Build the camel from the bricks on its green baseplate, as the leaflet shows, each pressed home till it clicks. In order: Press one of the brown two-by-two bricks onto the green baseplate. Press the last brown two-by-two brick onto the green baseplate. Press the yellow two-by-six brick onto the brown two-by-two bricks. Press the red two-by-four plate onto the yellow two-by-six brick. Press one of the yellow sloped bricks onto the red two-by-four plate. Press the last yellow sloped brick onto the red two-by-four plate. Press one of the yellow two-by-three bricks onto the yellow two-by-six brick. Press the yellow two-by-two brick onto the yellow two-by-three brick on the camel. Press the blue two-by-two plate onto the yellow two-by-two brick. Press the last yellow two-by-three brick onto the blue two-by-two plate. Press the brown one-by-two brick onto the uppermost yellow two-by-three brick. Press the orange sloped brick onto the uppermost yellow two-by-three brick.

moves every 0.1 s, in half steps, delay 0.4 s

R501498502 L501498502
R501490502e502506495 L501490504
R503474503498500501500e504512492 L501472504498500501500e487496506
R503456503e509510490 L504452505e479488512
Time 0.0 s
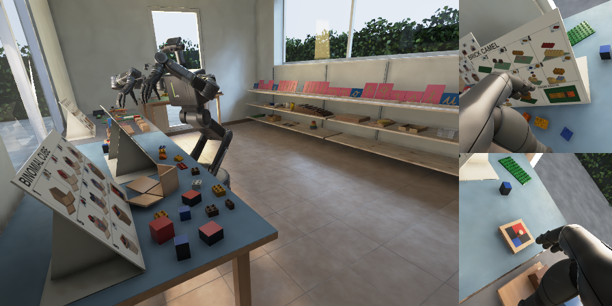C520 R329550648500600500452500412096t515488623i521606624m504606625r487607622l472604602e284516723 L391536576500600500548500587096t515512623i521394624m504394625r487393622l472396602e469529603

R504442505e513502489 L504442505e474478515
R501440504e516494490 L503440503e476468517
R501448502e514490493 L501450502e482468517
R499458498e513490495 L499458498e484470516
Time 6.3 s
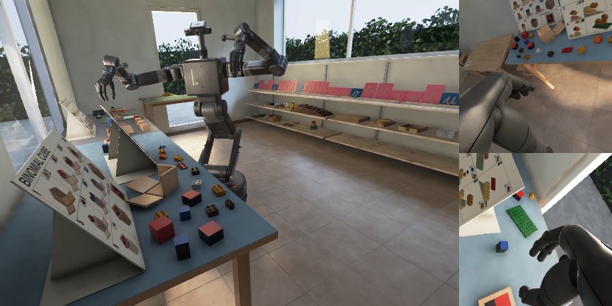C520 R327531594498600500477500403045t515517624i524577625m506577625r490540566l479539560e323515690 L509505588500600500532500595096t515512623i521394624m504394625r487393622l472396602e574503633

B535536538
B540540543
B545544549
B548547552
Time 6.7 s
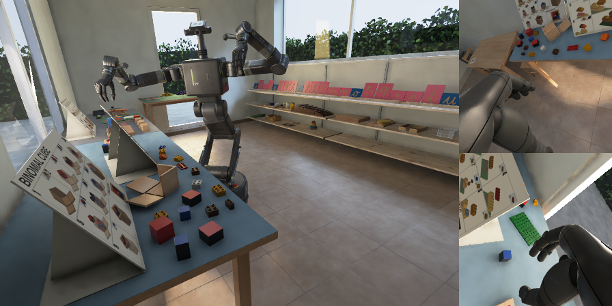C520 R333532582499600499482499402045t515517624i524577625m506577625r490540566l479539560e328515672 L515504584501600499527501596096t515512623i521394624m504394625r487393622l472396602e583503631

B550551556
B550551556
B550552556
B549550555
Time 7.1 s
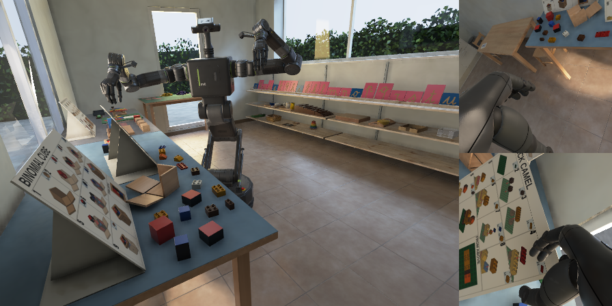C520 R362532546499600499495499400045t515517624i524577625m506577625r490540566l479539560e346515633 L543504571500600500515500599096t515512623i521394624m504394625r487393622l472396602e603503626

B546547552
B543543548
B538538542
B533532536
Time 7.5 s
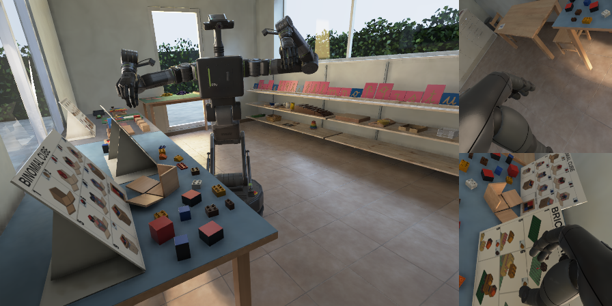C520 R402532507499600500510500401045t515517624i524577625m506577625r490540566l479539560e372515591 L577504560500600500499500600096t515512623i521394624m504394625r487393622l472396602e628503625

B526525528
B519518520
B512511512
hold
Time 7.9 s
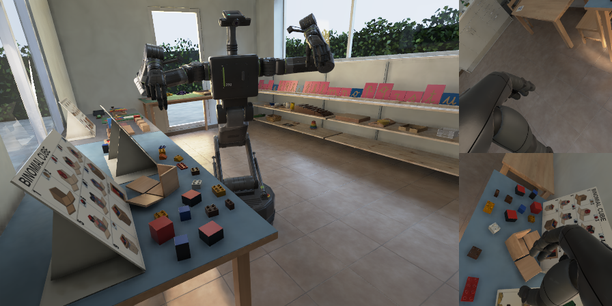C520 R441532480499600499524500403045t515517624i524577625m506577625r490540566l479539560e398515562 L607505556500600500486500599096t515512623i521394624m504394625r487393622l472396602e647503627

hold
hold
hold
hold
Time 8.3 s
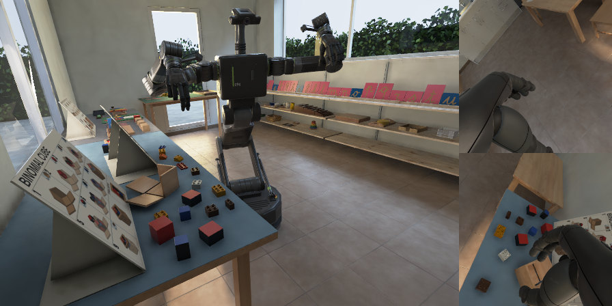C520 R457532471499600499529500404045t515517624i524577625m506577625r490540566l479539560e407515553 L619505556500600500480500598096t515512623i521394624m504394625r487393622l472396602e654503628

R502516499
R500534500
R499562503
R501580504
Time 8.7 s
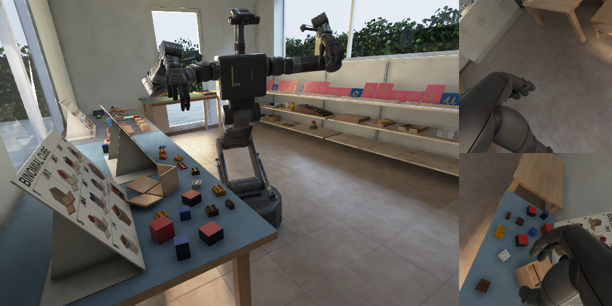C520 R456532472499600499528499404045t515517624i524577625m506577625r490540566l479539560e407515553 L618504556500600500480500598096t515512623i521394624m504394625r487393622l472396602e653503628

R503600508
R503606509
R503612508
R504612505
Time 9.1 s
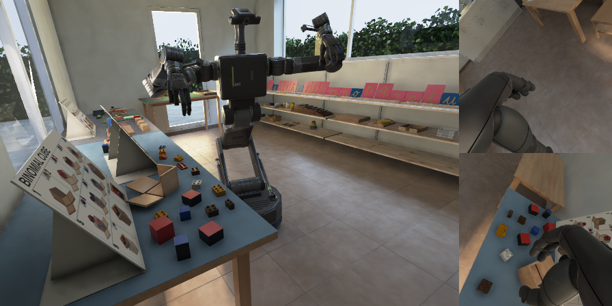C520 R456542471499600499528500404045t515517624i524577625m506577625r490540566l479539560e405519555 L618504556500600500481500598096t515512623i521394624m504394625r487393622l472396602e653503628

R504610501
R502606499e506530506
R499594498500500500500
R500576500
